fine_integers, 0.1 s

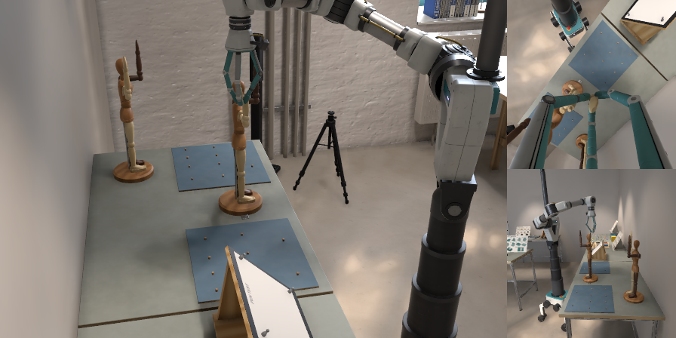R 599 -80 438, -1 4 -100, 85 52 1, 11, tips 0 -9 199, 12 7 199, -10 7 199. Base. Camera 286 1457 1050, 16 -87 -47, -98 -18 0
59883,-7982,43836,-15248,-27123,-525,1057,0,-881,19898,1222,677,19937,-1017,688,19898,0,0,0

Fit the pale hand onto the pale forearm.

59602,-11948,46771,-15761,-26754,-454,0,0,123,19570,-386,-262,19268,471,128,19337,-4,3,0
